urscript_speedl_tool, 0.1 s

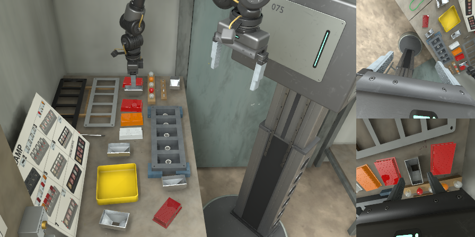R -156 883 1257, 0 100 0, -6 0 100, 59. L 161 426 658, 0 100 0, -70 0 71, 110. Base. Camera 967, 4 66 75, 100 -6 0

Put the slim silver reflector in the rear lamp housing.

speedl(in_tool([0.001, 0.001, -0.004, 0.02, -0.02, 0.01]), a=5) # right
rq_move(128) # right
speedl(in_tool([0.000, 0.000, 0.000, 0.00, 0.00, 0.00]), a=5) # left
rq_move(0) # left
set_base([0.000, 0.000, 0.00])
